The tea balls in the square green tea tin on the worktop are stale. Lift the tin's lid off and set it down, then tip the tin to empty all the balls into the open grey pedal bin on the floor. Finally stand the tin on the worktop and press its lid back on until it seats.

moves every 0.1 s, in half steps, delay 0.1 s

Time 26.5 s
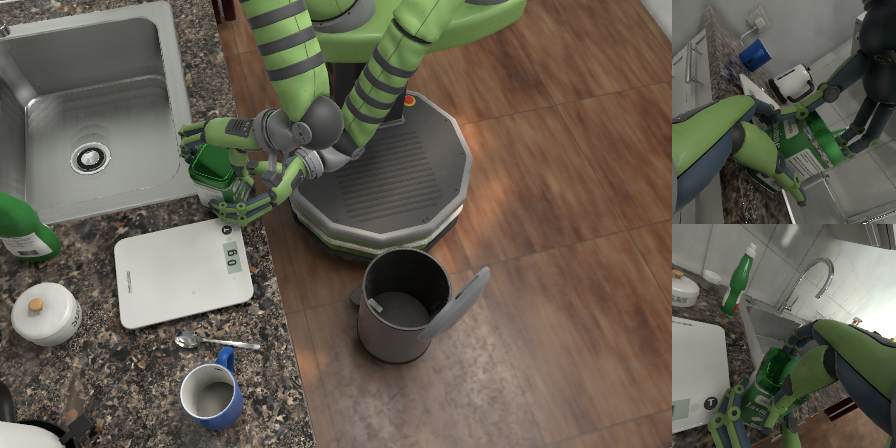C561 R456709394470595511410469531094t515484641i523594644m506593644e469599445 L454722396400501501501500600088t515513644i523410644m506410644e554648454

Rt500530508i498476498m500487498 Lt500495502i500503500m500502500
Rt500530504i498476497m500486497 Lt500484505i499511499m500506499
Rt499526503i498476497 Lt501473506i499518498m500510498
Rm500486498 Lt501470506i499521497m500512498
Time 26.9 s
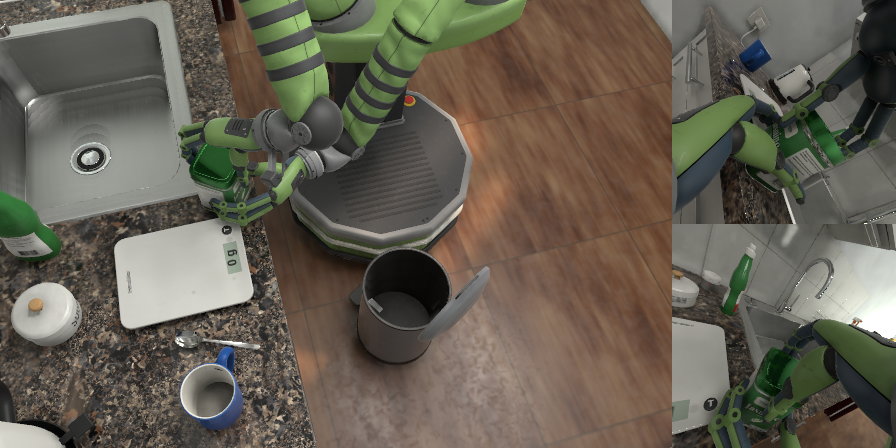C561 R456709394470595511410468531083t515493647i523590644m506591644e469599445 L454722396400501501501500600082t515508644i523412644m506411644e554648454

R502490502
R502482504i499476497 Lt501474504
R502468504 Li498521497m500513498
R502454504
R502436502
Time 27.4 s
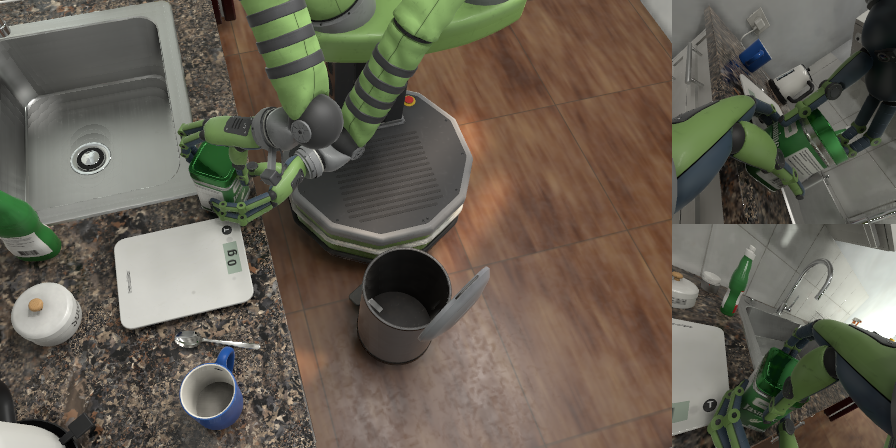C561 R456708394470595511410468531082t514494647i523590644m506591644e469598446 L454722396400501501501500600080t514506646i524411644m506411644e554648454

R502424502
R502422502
R502434504t502525503
R502458504
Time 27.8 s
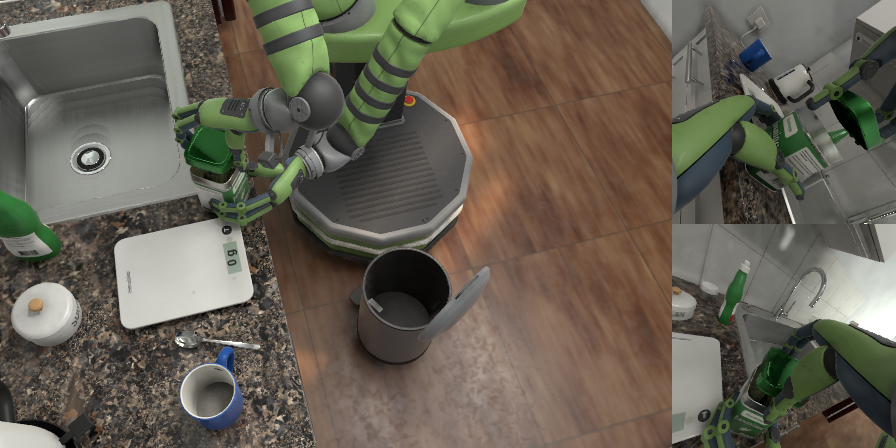C561 R456696394470595510410469531082t513494647i523590644m506591644e468594452 L454722396400501501501500600080t515506645i523411644m506411644e554648454

hold
hold
R500498502 Lt502476504
Rt503528504i498477497m500487497
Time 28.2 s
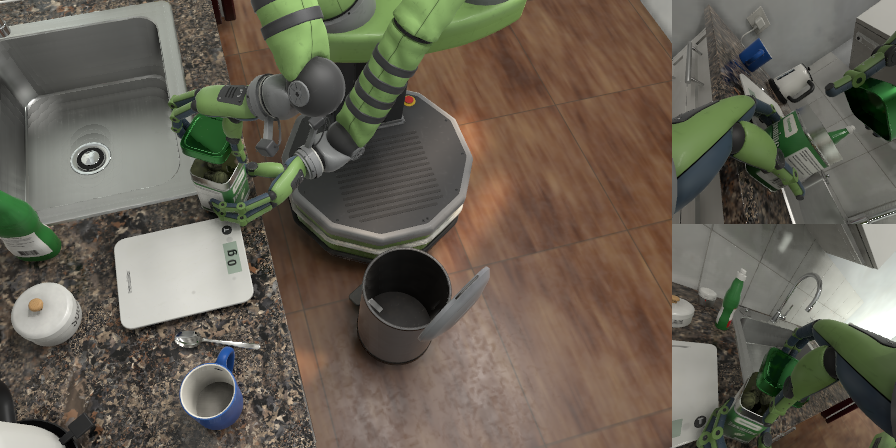C561 R456691394470595511410469531085t514491646i523590644m506591644e467593455 L454722396400501501501500600080t515506645i523411644m506411644e554648454

L502494502
R502498504500494500500 L508484500
R504498504500490500500 L520474496
R506498506500480500500 L550474485
R508496506498474500500 L582482475e546476485
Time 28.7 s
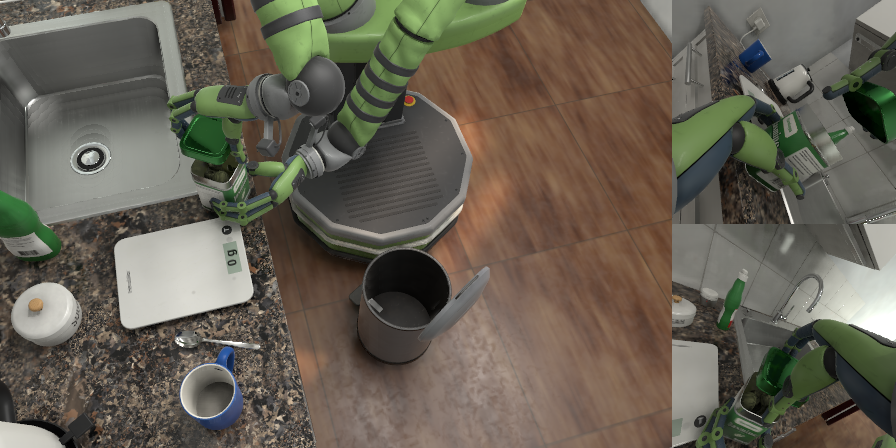C561 R456691394470595510410469530086t515490646i523591644m506591644e467593455 L454721395400501501501500600079t515506646i523412644m506411644e555647454

R508496508498466500500 L612496465e560482477
R508496508498464500500 L624502463e566488475
R508498508500464500500 L630514464e572500471
R508498508500466500500 L628528470502500500500e570508471
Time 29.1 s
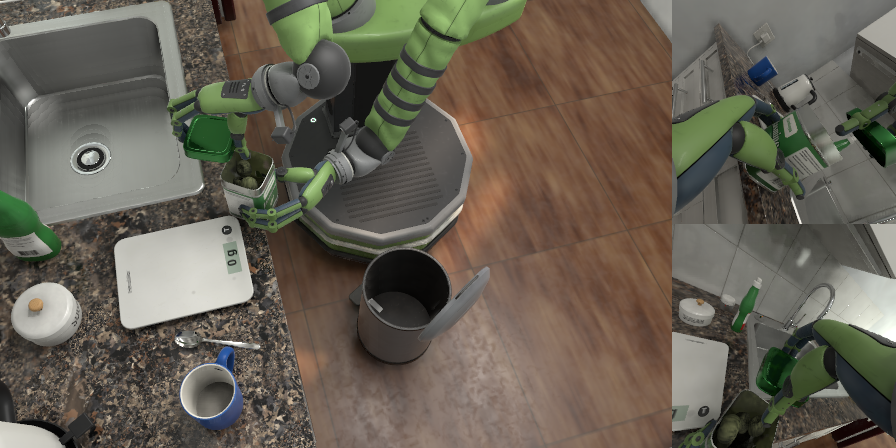C561 R457691394469595505406469516086t515490646i523591644m506591644e466590460 L468719391400501501501500600079t515506646i523412644m506411644e564643450

R508498508500466500500 L620550485506500498500e562516473
R508506508498466500500 L608568507510500494500e550522477
R510542508498468500500 L594586529514500492500t501478503m499512498e538530478
R510584508500472500500 L583596543516500490500e530536480
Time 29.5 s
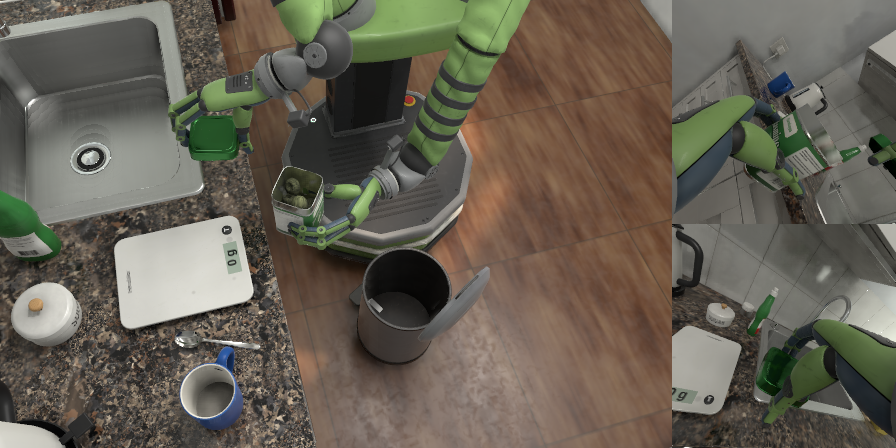C561 R458691395469595499405469496086t515490646i523591644m506591644e464588466 L489724386400501501501498600079t515506646i523412644m506411644e575645446

R512620508500476500500 L577602547516500490500e524538482
R512636506500480500500 L575604549516500490500e524544482
R514636508500486500500 L575604551518500490500e524548482
R514628508500490500500 L575602551518500490500e526550482
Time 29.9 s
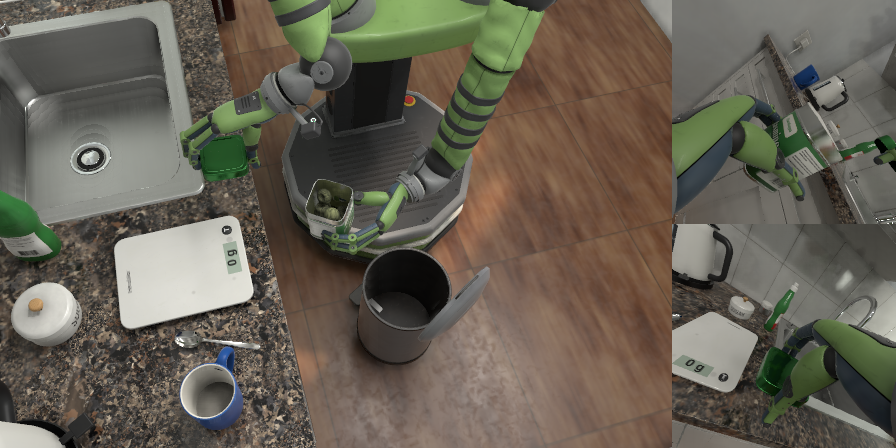C561 R459705395469595494407468481086t515490646i523591644m506591644e466591458 L503741392400507501500489599081t515507645i523412644m505411644e579651443

R512610506 L575602551518500488500e524552484
R508590506498496498500 L575602551516500488500e526558484
R504564504 L573602551516500488500e524560486
R504540504 L575602551516500490500e522560488
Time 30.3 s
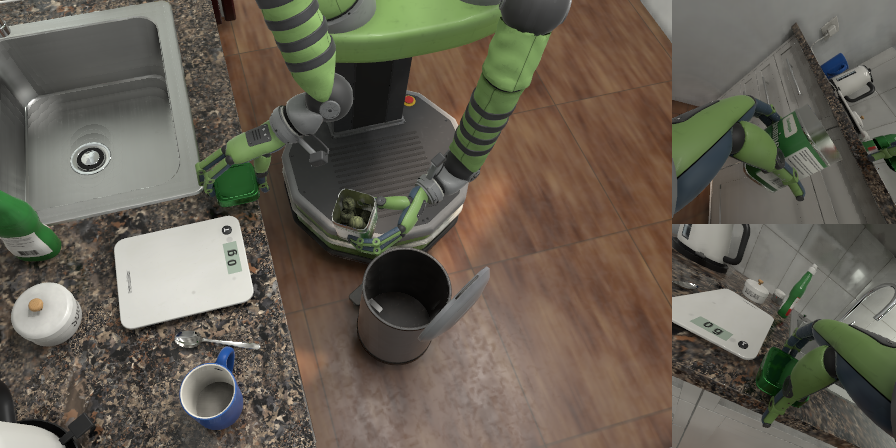C561 R462728396469595492408468476086t515490646i523591644m506591644e470601443 L517761401401514502499478597081t515507645i523412644m505411644e584659440

R502520504500500500500 L573602551518500490500
Rt502521504i499482498m499490498 L575604551518500488500
Rt501507502i500494500m500496500 L573602549518500488500e528570492
Rt500499501i500501500m500500501 L575604549516500488500e524574496
